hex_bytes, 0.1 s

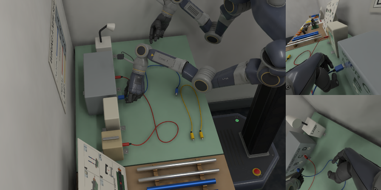R 30 1167 1316, -22 41 -88, -44 77 47, 15, tips 15 26 124, 15 68 125, 6 43 74, -10 40 66, -21 39 59. L -104 1264 1024, -43 90 -6, -13 0 99, 7, tips 17 -31 106, 18 -63 108, 6 -43 75, -10 -40 66, -21 -39 60. Base. Camera 1306, -1 77 64, 100 2 0

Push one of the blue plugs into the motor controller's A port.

800800800800800800D8F800800800800800800800800800800800800800800800800800800800800800F5780080080080180C801800800800800800800800800800800800800
